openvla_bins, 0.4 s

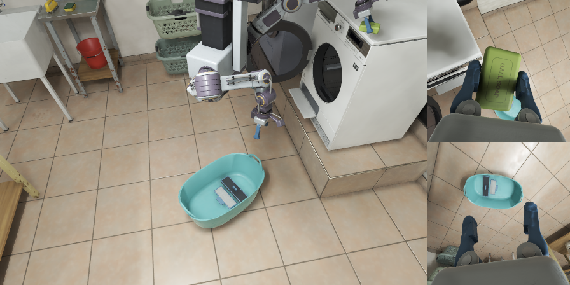R 198 -54 1179, 3 66 75, -50 66 -56, 72. L 708 -524 1270, 54 71 45, -46 70 -55, 52. Base. Camera 1868, -5 -64 -76

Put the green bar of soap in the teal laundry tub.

128 128 128 128 128 128 254 128 128 128 128 128 128 152 73 81 85
